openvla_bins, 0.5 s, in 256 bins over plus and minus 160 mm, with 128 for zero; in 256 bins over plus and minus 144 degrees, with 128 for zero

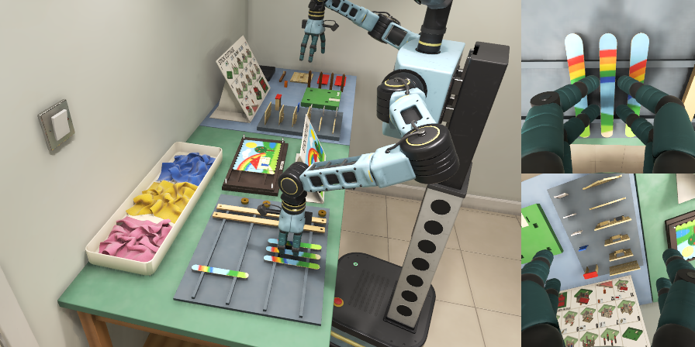R 206 -474 1574, -2 83 56, -48 48 -73, 112, tips 19 -66 131, 19 66 131, -19 66 131, -19 -66 131. L 79 197 1073, -2 83 56, 20 -54 81, 18, tips 19 17 131, 19 -17 132, -19 -17 131, -19 17 131. Base. Camera 798, 2 -83 -56

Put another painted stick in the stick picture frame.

128 128 128 128 128 128 255 128 128 128 128 128 128 128 128 128 128 128 128 128 133 131 128 128 128 27 128 123 128 128 133 128 128 132 128 128 124 128 128 128 128
